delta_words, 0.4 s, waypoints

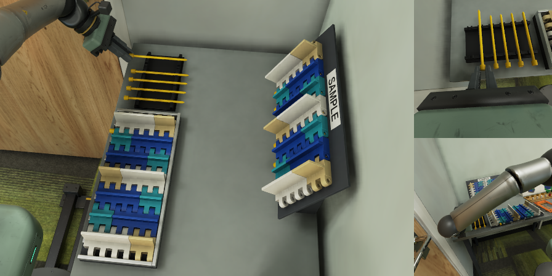R -214 825 795, 64 77 -6, -10 0 -99, 10. Base. Camera 1695, 0 84 54, 100 0 0

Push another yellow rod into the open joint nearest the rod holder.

R left 82 up 19 near 112 close 10 B500500500
